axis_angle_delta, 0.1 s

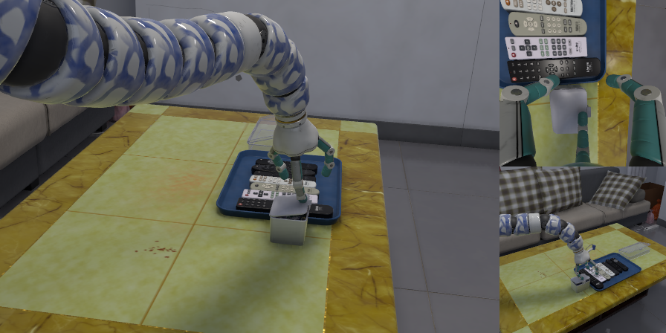R 863 -619 103, 32 -19 -93, -50 -87 1, 80, tips 0 -48 146, 41 24 147, -42 24 147. Camera -333 -673 594, 92 13 -36, 15 -99 4

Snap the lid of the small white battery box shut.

position: -0.1 0.0 -1.2; rotation: 0.85 -0.07 0.52 0.4; thumb: 0.0 -0.1 0.0; index: 0.0 0.0 0.0; middle: 0.1 -0.1 -0.1
